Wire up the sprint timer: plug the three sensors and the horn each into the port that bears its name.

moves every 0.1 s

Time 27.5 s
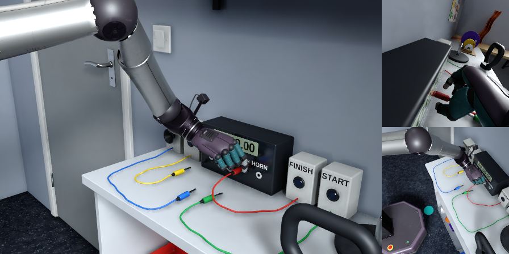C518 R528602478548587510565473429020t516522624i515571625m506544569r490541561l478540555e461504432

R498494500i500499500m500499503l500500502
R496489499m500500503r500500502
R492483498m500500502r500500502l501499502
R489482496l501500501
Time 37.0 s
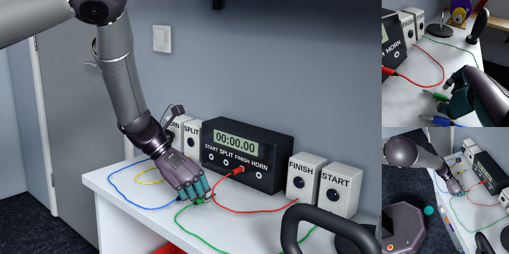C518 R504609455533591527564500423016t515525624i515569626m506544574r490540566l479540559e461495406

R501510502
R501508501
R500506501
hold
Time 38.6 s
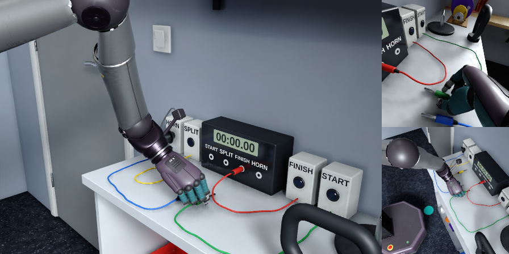C518 R504612456532591528564500423007t516531625i515562626m506544574r490540566l479540559e462498407

Rt499506500i501494500
Rt499504498i501495498
Rt499511496i501489496m500500498r500500498l500500498
Rt500517493i503483492m500500497r500500497
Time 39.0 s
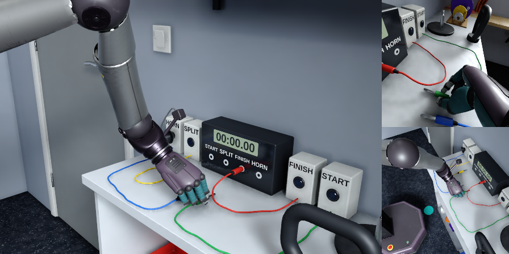C518 R504612456533591527564500423002t517534625i516558626m506544574r490540565l479540559e462498407

Rl501500497
Rt500517494i503484494m500500497r500500497
Rm500500497r500500497l501501498
Rm500500497l500500498
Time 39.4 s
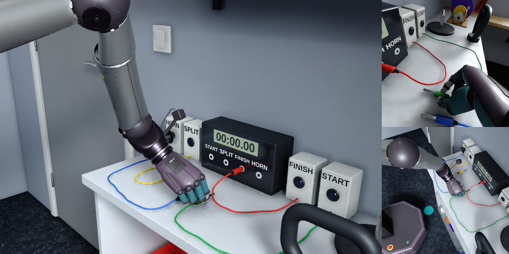C518 R504612456533591527564500423001t517535624i517557625m507544570r491540562l479540556e462498407

Rm500500497r500500497l500500498
hold
Rm500500497r499501497l500501498
hold
Rm500500497l500501498
R500500499
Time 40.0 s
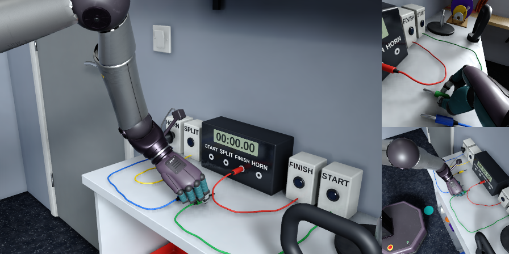C518 R504612456533591527564500423001t517535624i518557625m507544565r490541557l478541552e462498407

R500498499t501517494m500501498r500501499l500501498
R500495499e499497496
R499492499500500500500t501515495i501487495m500501499r500501499e499496496
R496491501t501509497i500492497r500501499e499496497
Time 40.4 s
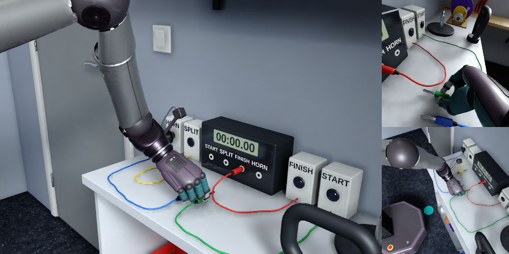C518 R505610456533591527564500423002t516535624i517557625m507545563r490542556l478542551e462497406

R494491503t501508498i499493498
R492493504i500493498r500501500
R493493505l500500501
R493494505m500500501
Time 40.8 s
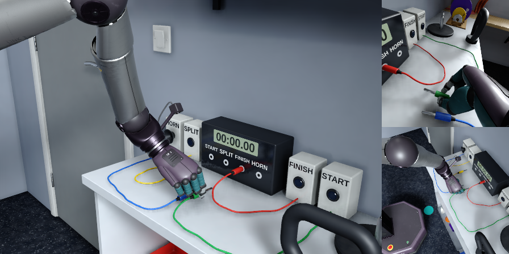C518 R502608457532591527564500423002t516534624i516558626m507545563r490543556l478542551e461496407

R494494506
R495494505
R497495504
hold
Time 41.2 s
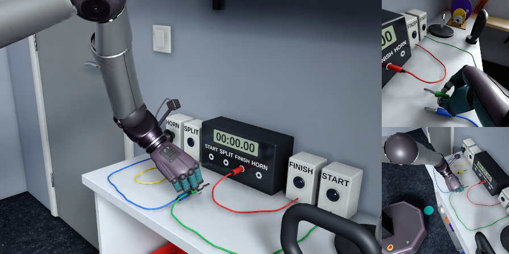C518 R501606459532591527564500423002t516534624i516558626m507545564r490543556l478542551e461494408

hold
hold
R499496502
R498493505499500499500
R498488510497500498500
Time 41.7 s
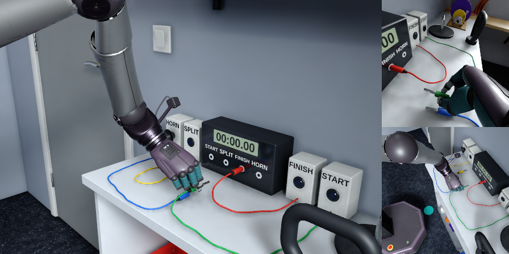C518 R501605460533591527564499423002t516534624i516558626m507545564r490543556l478542551e461494408

R498487514496499497500
R498486516496499497500
R498488516496499497500
R498489516497500496500
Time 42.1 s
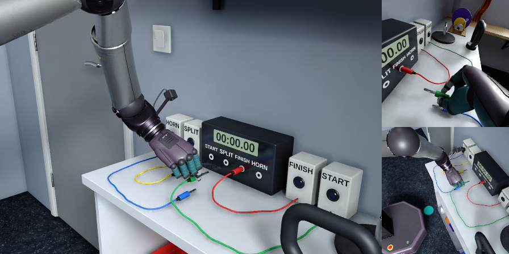C518 R501601466536591522565493424002t516534624i516558626m507545564r490543556l478542551e460492414

R497490515497500496500
R497491515497500496500
R498492516496499497500
R499494517496499497500
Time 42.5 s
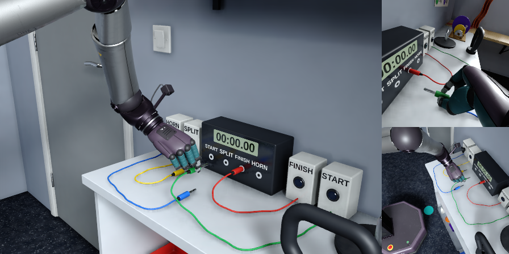C518 R500598471540590519565487425002t516534624i516558626m507545564r490543556l478542551e460492420

R499497518496499497500
R498499518496500496500
R497502519497500497500e500512520
R496504520497500497500
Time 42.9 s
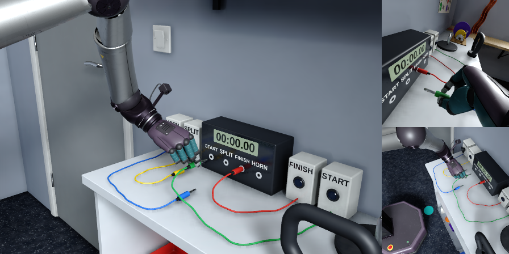C518 R500598478543589515564482426002t516534624i516558626m507545564r490543556l478542551e460494428

R496506520497499497500
R497507519497499497500
R499507518497499497500
R500508517497500497500t502508498
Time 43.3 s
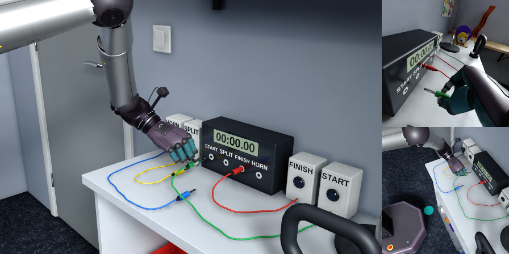C518 R500600484546588512565476427002t516534624i516558626m507545564r490543556l478542551e459499435

R502507517497500497500
R504506515498500497500
R506504514
R507502510
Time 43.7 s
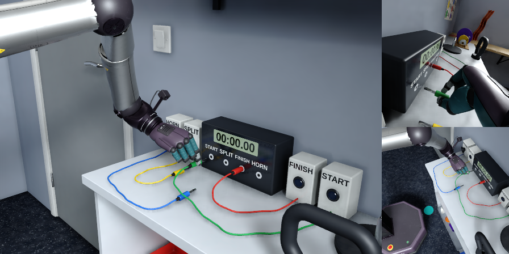C518 R502602490548587510564473428002t517534625i516558626m507545564r490543556l478542551e458503441

R506501508
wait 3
R500499499
hold
hold
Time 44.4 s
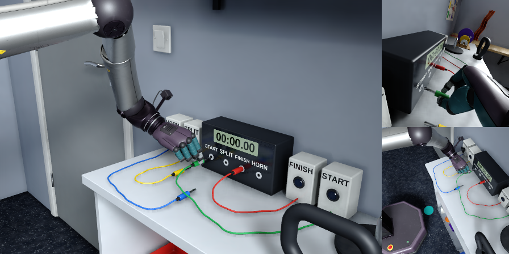C518 R503603491548587510564473428002t517534625i516558626m507545564r490543556l478542551e458504443

R500499499499499500500
R500499500499498500500
R500499500499497500500
R501498500500497501500
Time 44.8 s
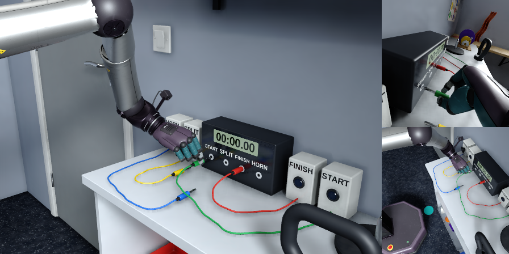C518 R503603492548587510565472429002t517534625i516558626m507545564r490543556l478542551e458504443

R501498500500497501500
R501498500500497501500
hold
R501499500
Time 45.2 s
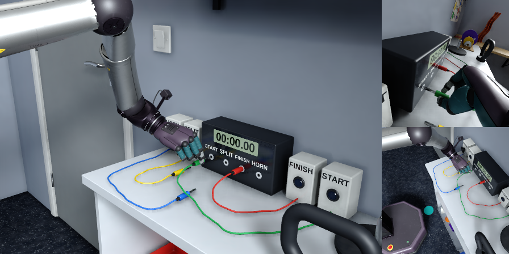C518 R504602492547588511568473432002t517534625i516558626m507545564r490543556l478542551e458503442

R501499500
R501499501
R501499501
R501499502
